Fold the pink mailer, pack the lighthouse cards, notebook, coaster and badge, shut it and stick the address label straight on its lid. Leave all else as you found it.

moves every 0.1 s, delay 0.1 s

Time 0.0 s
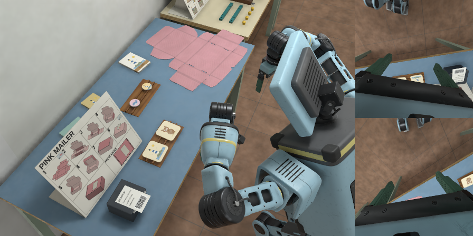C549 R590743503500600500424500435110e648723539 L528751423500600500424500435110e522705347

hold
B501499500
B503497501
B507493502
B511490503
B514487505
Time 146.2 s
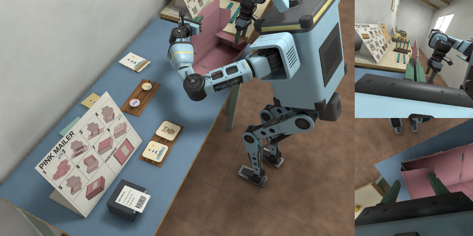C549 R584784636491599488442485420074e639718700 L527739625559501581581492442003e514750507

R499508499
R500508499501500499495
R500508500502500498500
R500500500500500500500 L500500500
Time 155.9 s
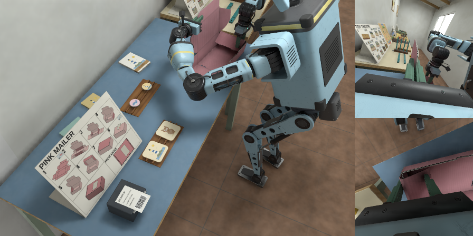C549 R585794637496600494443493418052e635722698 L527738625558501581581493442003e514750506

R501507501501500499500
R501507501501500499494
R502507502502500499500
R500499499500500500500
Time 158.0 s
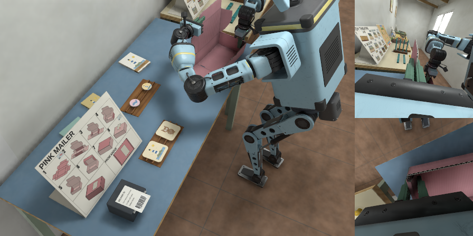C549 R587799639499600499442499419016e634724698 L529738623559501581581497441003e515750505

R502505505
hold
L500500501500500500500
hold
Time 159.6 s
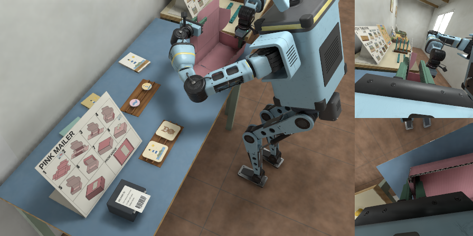C549 R588800640500600500442499419010e635724698 L528738622559501581581497441029e515750504

L486498470502501505500
L502500481504502509494
L515503488505503512500
L522505489505504514495
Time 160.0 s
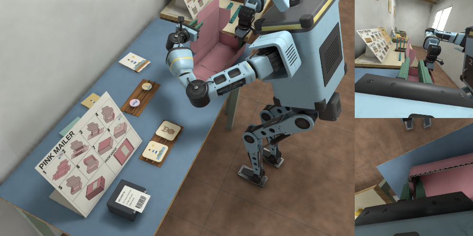C549 R588800640500600500442500419010e635724698 L524738611560503580580507440023e517749496

L524507491506504515500
L523508493506504514497
L519508498506504514500e500499498
L515508503506504515497
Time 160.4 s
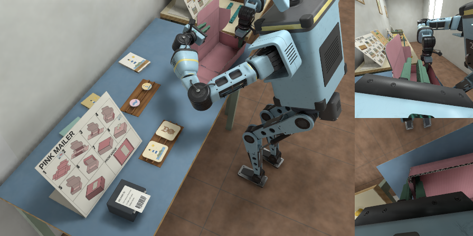C549 R588800640500600500442500419010e635724698 L534741607563509577573529438014e518749491

L514509506506504515500
L514510507506504515500
L514511509506504515500
L514512510505504514497
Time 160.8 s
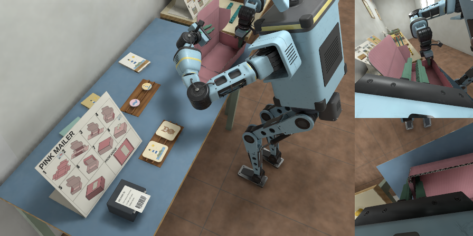C549 R588800640500600500442500419010e635724698 L540745610564516575560550437011e518750493

L515513510505504514505
L515514511506504515507
L516515512506504515500
L516516512506504515495
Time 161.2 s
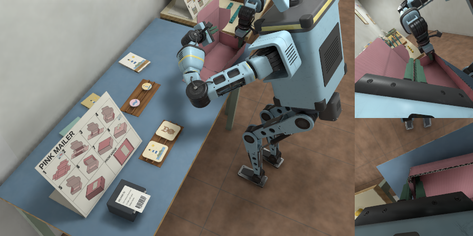C549 R588800640500600500442500419010e635724698 L547751614565524573543567439004e517752498

L516516513506503515500
L516516514506503514500
L515516514506504514500e498501515
L515517515506504515500
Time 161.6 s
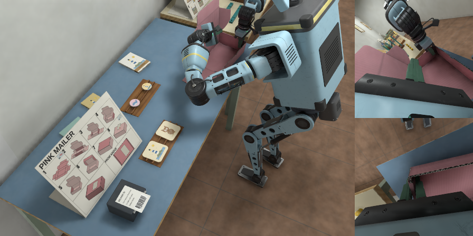C549 R588800640500600500442500419010e635724698 L554757620563531572524580445000e517755504

L514517518506503515500
L514518522505503515500
L512518526505504515500
L510519528506504515500
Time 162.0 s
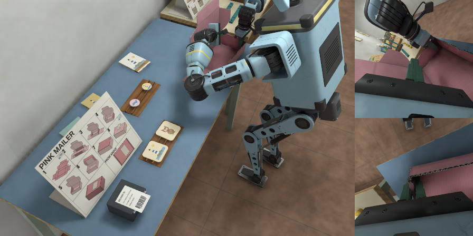C549 R588800640500600500442500419010e635724698 L560765628559538571503587451000e516756512

L508520529506503515500
L507520530506503514500
L509520531505503513500
L512520532504502511500
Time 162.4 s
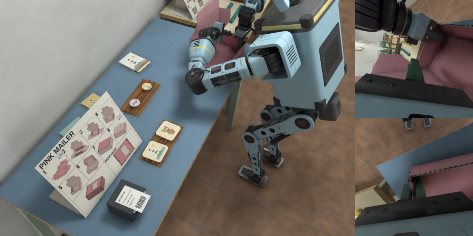C549 R588800640500600500442500419010e635724698 L564773641554543572481590460000e517759525

L516520532502501506500
L517519530501500502500
L510511518
L503504505
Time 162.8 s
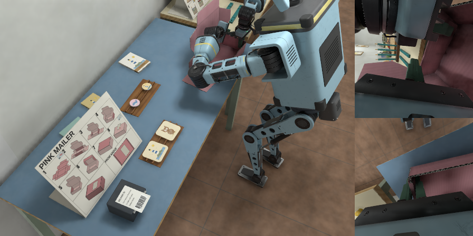C549 R588800640500600500442500419010e635724698 L571782654552545572473589463000e522763539

hold
hold
hold
L500503501
L500505501500501500500
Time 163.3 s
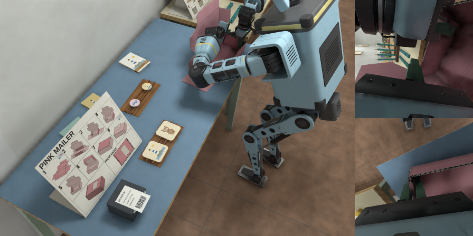C549 R588800640500600500442500419010e635724698 L571782654552545573474589463000e522763540

L500506501
L500505501
L500505500
L500504500
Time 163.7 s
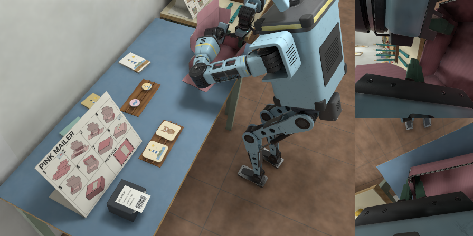C549 R588800640500600500442500419010e635724698 L571784655552545572473589464000e523764541

L500503500
L500502500
L500502500
L500503500
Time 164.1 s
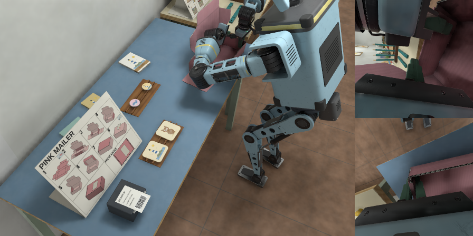C549 R588800640500600500442500419010e635724698 L571785655552545572473589464000e523765540

L500504500499500500500
L500505500
L500506500
L499507500
L499508500
L499509500
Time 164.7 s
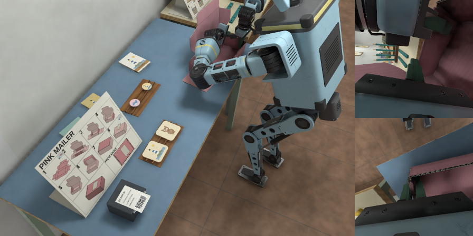C549 R588800640500600500442500419010e635724698 L571786655553544572474590464000e524765540

L499510500
hold
hold
R500500500500500500497
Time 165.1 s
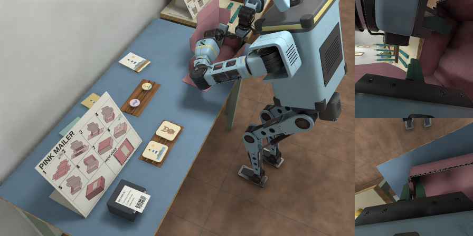C549 R588800640500600500442500419010e635724698 L571786655553544573474590465000e524766540

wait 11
L499510501
hold
hold
L499511501
hold
L499512501
hold
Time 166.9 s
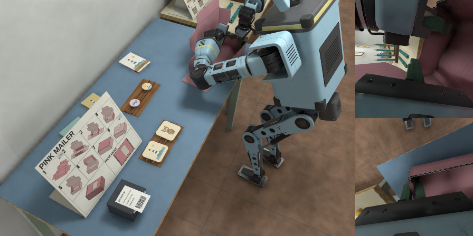C549 R588800640499600500442500419009e635724698 L571786655553544573474590465000e524766540

L500513501
L500514500
L500515500
hold
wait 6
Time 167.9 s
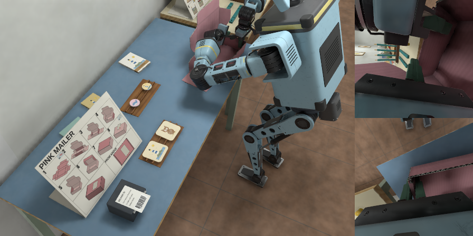C549 R588800640499600500442500419009e635724698 L571786655553543573474590466000e524766540

hold
L500516500
L500519500
L500521500
L500522500
L500523500
L500524500
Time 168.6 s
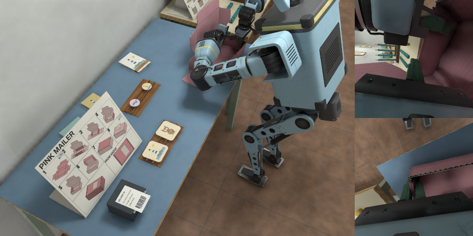C549 R588800641499600500442500419009e635724698 L571786655553542574475591467000e524767540

hold
hold
hold
L500525500
hold
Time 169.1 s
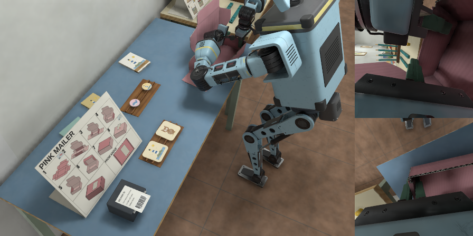C549 R588800641499600500442500419009e635724698 L571786655554541574475591467000e525767539

hold
hold
hold
L500514500
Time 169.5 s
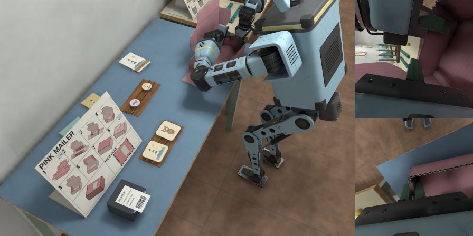C549 R588800641499600500442500419009e635724698 L571786655554541574475591468000e525767539

L500505501
L500502501
R500500500500500499504 L500500501498500501500
L500500500502499499500
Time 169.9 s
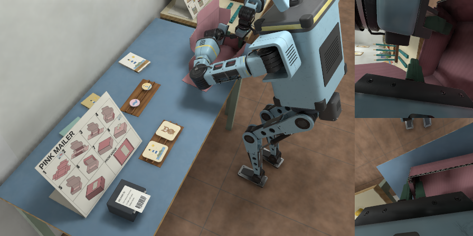C549 R588800640500600500442500419009e635724698 L571786655553544572474590464000e524766540

R500501500500500500500 L500500500506499496500
R500501500 L501500499508500494500
R500501500500500500496 L500500499509500493500
L500500499509499493500
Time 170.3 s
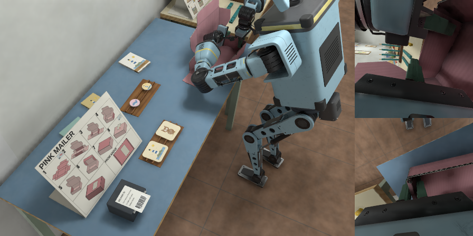C549 R588800640500600500442500419014e635724698 L571785655555534576480594472000e526769538

L500499499508499494500
L500499499505500496500
hold
hold
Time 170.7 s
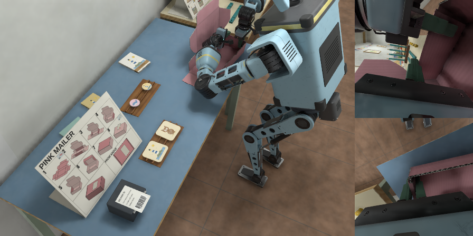C549 R588800640500600500442500419010e635724698 L571785654557522579488597481000e530776534

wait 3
L501501500
hold
hold
L500501500
hold
L500501501
L500503501
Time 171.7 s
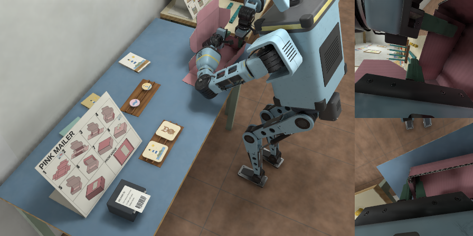C549 R588800640500600500442500419010e635724698 L571785654557523579488597481000e531777534

L501506501
L501509501
L501511501
L501513501
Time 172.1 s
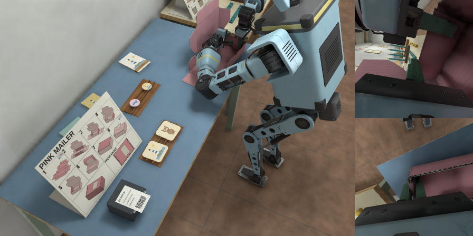C549 R588800640500600500442500419011e635724698 L571785655557522579488598482000e531777534

L501515501
L501517501
L501518501
L501519501
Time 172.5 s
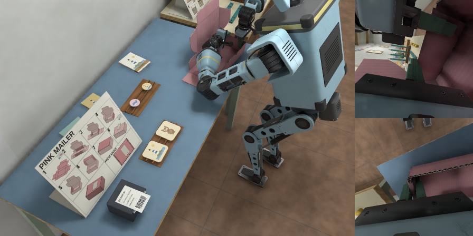C549 R588800640500600500442500419011e635724698 L571786655557520580489598484000e533779534

L501520501
hold
L501521501
hold
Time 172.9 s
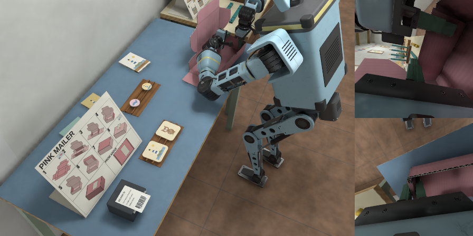C549 R588800640500600500442500419011e635724698 L571786655557518580489598485000e533780534

hold
hold
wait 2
R499500500500500500497
hold
